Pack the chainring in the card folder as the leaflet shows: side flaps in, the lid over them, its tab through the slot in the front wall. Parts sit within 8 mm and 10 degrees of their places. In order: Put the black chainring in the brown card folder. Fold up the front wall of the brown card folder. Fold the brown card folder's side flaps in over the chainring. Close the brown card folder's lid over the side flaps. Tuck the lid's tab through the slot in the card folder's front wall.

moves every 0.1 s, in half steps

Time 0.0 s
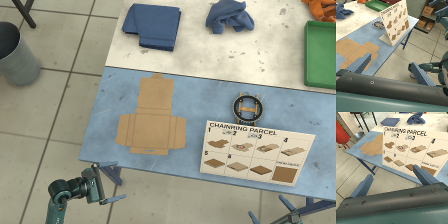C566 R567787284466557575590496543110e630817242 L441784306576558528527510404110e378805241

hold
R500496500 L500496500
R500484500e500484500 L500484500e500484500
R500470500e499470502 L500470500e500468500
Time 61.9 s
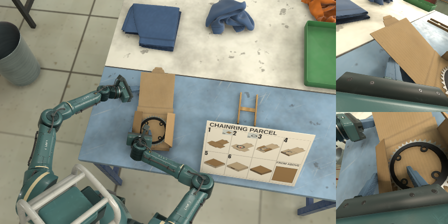C566 R448860382493571570597521488075e514812304 L447860437579550536541500409000e362793368

R512508498499500513500
R510506498499500513493
R512508498500500511500
R510508498498500510494
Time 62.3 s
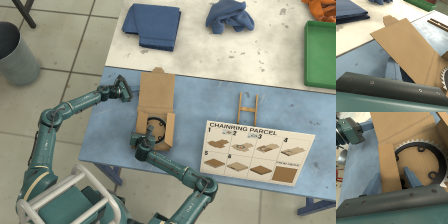C566 R450859381488569571595528489060e517812301 L447860437579550536541500409000e362793368

R510510498
R507510499498502504500
hold
hold
hold
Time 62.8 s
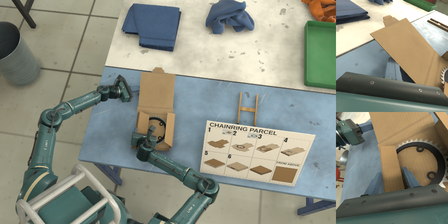C566 R450859381487569571595530489058e518813300 L447860437579550536541500409000e362793368

R500508500496502498513 L503502499499498502500
R494504500496502494527 L503502497499494502500
R489498500497500492500 L503502497498494504500
R487492501498500490523 L503504499498494504500
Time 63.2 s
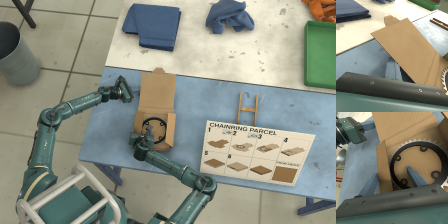C566 R448859381490570570596525489083e516812302 L447860437577552538544500410000e362792368

R488482502498500490500 L503502497499494502500
R490472502499500493500 L503504497497492501500
R498464499500500500493 L501502498
R504458500501500507480
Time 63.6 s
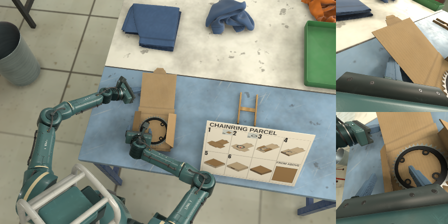C566 R447853382492571570597522488084e515809305 L448861436575553541548500412000e362791368

R513460499502500512500
R517466496503500512475
R522480490509502510500
R526494485516502504474
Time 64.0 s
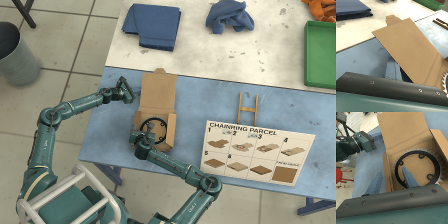C566 R451847380487567573595530489050e520807301 L448861436575553541548500412000e362791368

R531504483519500497500
R534512482520498489474
R535520480520496484500
R530528480518496484479
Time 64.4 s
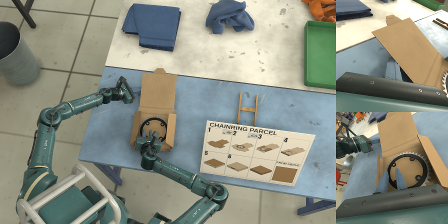C566 R458850376491557582597523495016e526811294 L448861436575553540548499412000e362791368

R524538484514496487500
R516546487508496491489
R512546492
R504540495
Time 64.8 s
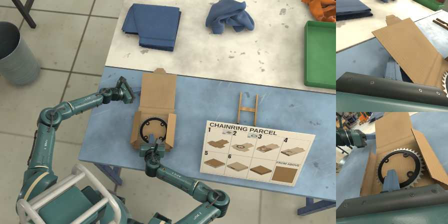C566 R461858374492553584598518498000e527815288 L448861436575553541548500412000e362791368

R501534498
R498524499
R500514500
hold
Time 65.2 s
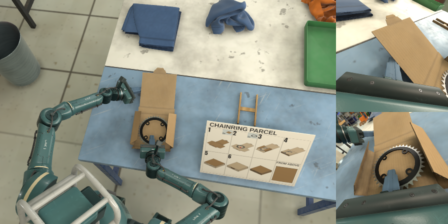C566 R461861374492552585598517498000e526817287 L448861436575553541548500412000e362791368

hold
L508496497
L514488493500502500500
L517478492500508500500
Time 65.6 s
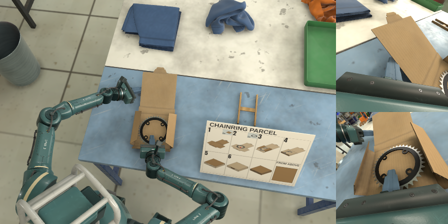C566 R461861374493552585598517498000e526818287 L449859436575553540547500412000e362791368

L514468493500516500500
R501512498497500501500 L511454489501522498500
R499512497 L509444484502526496500
R499512497 L508442475502528496500
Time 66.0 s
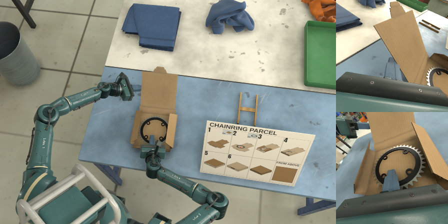C566 R461861374493551585598517498000e527818287 L451849433581551528533500405000e362785369

L510444467502528496500
L509446458502528496500
Re497500501 L505446452502526496500e483458499
L505450441500528496500e482456497
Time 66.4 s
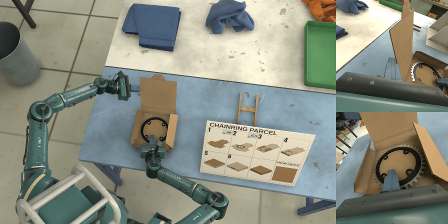C566 R462861374493551586598517498000e527818287 L452838423586549512514500401000e359777369

L506454435499528497500e478464495
L503462425499528497500e474474495
L503466421500526496514
L504482428501522498513
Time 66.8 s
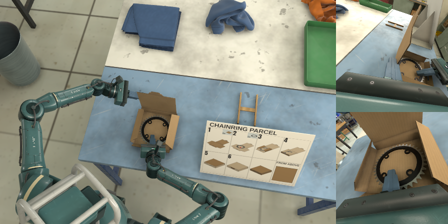C566 R462861374493551586599517498000e527817287 L452831408588547496495500400002e353771368

L506498440500518500526
L508506456
L508510471498504499523
L507516479
